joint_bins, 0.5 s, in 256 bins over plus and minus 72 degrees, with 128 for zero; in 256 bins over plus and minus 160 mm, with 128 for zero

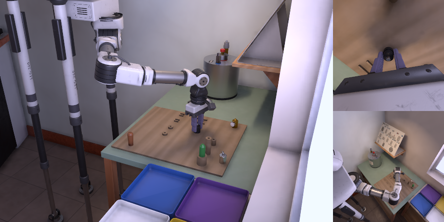R joints 63 88 -102 109 -96 79 64, 703 -77 31, 0 0 -100, -32 -95 0, 29. Torso joints 663. Base. Camera 1095 -1257 741, -37 81 -46, 91 41 0

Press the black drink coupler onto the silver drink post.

125 133 134 133 134 133 135 36 128 128 128 128
